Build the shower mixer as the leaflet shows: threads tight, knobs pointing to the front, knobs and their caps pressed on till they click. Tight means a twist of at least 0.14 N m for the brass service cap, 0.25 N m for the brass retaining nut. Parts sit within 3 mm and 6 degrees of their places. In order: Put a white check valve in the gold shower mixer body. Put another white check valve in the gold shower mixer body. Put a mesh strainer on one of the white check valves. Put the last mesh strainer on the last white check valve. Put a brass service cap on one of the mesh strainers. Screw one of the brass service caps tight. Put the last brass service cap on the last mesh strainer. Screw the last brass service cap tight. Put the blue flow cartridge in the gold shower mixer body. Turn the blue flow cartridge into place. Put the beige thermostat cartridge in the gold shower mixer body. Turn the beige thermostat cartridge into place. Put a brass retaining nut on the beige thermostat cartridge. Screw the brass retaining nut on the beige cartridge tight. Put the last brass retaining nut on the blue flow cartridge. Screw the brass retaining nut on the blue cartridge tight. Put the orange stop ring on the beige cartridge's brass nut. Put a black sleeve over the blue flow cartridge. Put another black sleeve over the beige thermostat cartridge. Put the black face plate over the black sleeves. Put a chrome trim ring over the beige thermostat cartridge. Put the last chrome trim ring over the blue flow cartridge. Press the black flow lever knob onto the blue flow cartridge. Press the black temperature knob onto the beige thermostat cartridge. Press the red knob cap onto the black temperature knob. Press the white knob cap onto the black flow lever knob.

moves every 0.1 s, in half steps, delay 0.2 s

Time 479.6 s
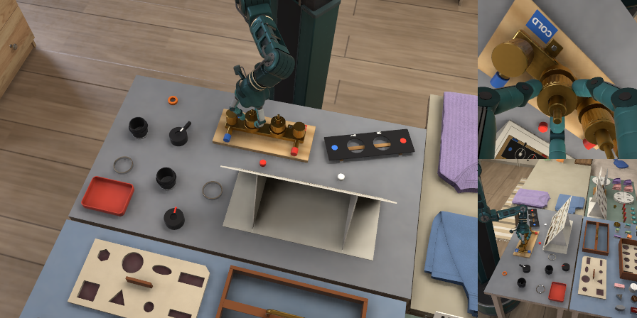C558 R496808481499600500600501497039t500472652i524514652m477514652e498751545

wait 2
Ri486490494m515491493
Rt500506498i493495497m507495497
Rt500499500i500500501m500500501
Ri501500500m499500500
Rt500499500i501501500m499501500
Rt500498499i502501499m498501499
Rt500498500
Rt500498500
Ri502501500m498501500
R500500500501476498500
R500502500501438498500m498501501
R499502502500412500500
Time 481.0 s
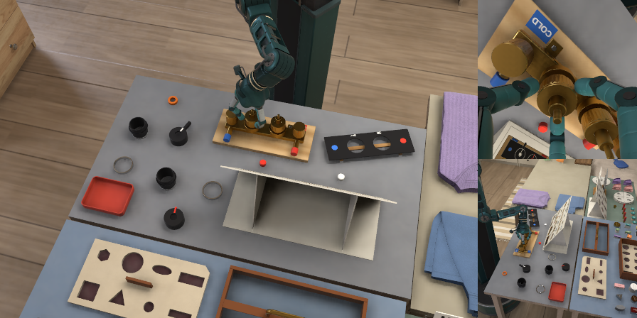C558 R496808481499600500600501497047t500468652i527516652m473515652e498751545

R501500503500402500500
R501500503498402499500
R499500502498402499500
R499500502498404499500
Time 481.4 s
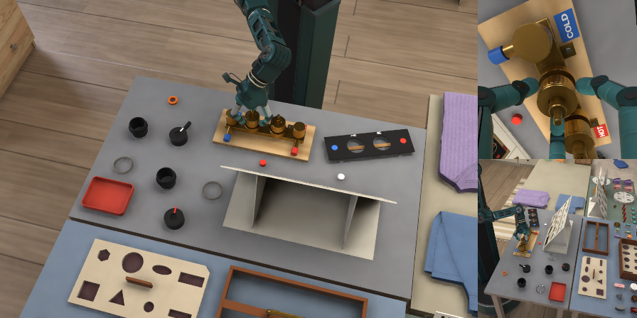C558 R496809481500600501587500549049t500467652i528516652m471517653e496751553

R500500500500406500500
R499498497498428499500
R498498499498464499500
R500500500498490499500
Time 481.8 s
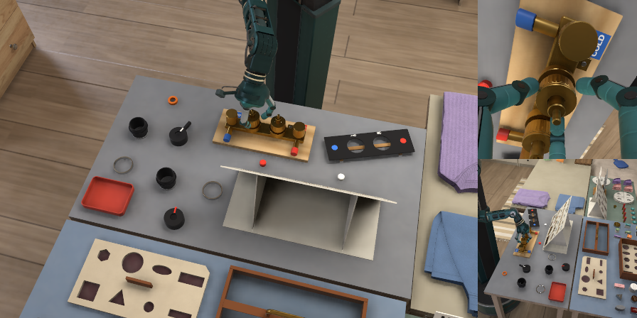C558 R496809482500600501536499593049t500467652i528516652m471517653e496749563

R500500500
R499500502500500500500t500504501i497498501m505497500
hold
Rt500505500i496498500m505497500
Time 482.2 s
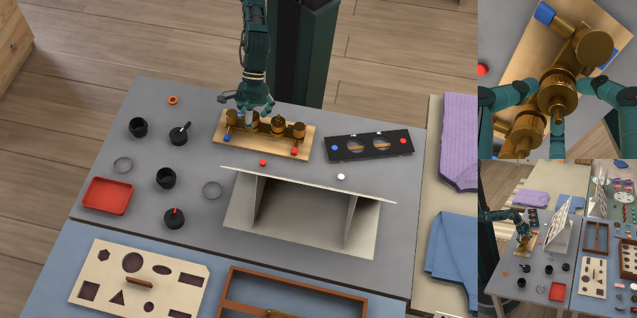C558 R496809481500600500520500598049t500467652i528516652m471517653e497749564

R500500500t500501500i495497500m505497500
Ri495497500m501500500
Rt500504498i496498498m504498498
Rt500510497i491495496m510494496
Rt500514495i486492493m515491493
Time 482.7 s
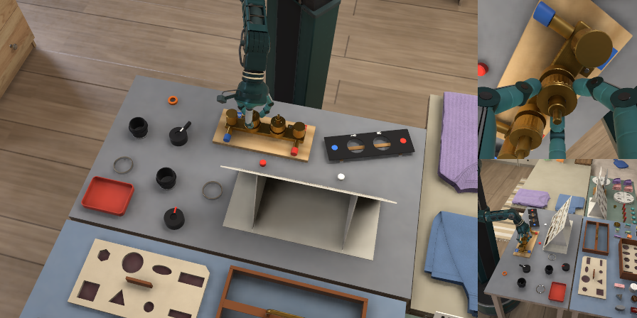C558 R496808481500600500520500598041t500470653i525514653m476514653e497749565

R500500500500512500500t500511496i489493495m512493495
R500500500500534500500i488493495m512493495
R500502500500550500500t500511496
R500500500500556500500m513492494
R500500500500556500500
